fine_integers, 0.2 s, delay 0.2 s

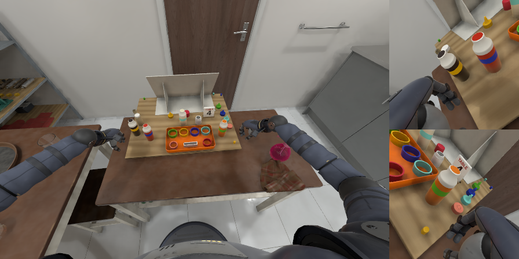R 577 -329 67, -1 1 -100, 92 40 0, 15, tips 15 32 125, 23 62 126, 6 62 125, -10 40 66, -21 39 59. L 564 338 91, -1 -1 -100, -100 7 1, 37, tips 15 -18 125, 23 -70 126, 6 -69 126, -10 -40 66, -21 -39 59. Base. Camera 127 -7 701, 63 -6 -77, -9 -100 0
57717,-32947,6728,-17144,-26232,-28,1517,1548,3184,12460,2335,6171,12578,623,6232,12522,-985,4006,6602,-2094,3904,5931,56415,33787,9128,21399,-22864,-6,3652,1488,-1792,12484,2340,-6974,12583,643,-6915,12563,-955,-3992,6616,-2118,-3892,5945,0,0,0

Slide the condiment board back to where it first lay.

59100,-33492,1710,-17380,-26223,21,0,1514,3973,12473,2350,5186,12546,625,5286,12549,-990,4017,6572,-2120,3910,5872,58842,35482,2828,22187,-22185,-7,1615,1489,-2742,12487,2341,-5772,12587,642,-5822,12565,-954,-3983,6593,-2100,-3894,5942,-1,0,5
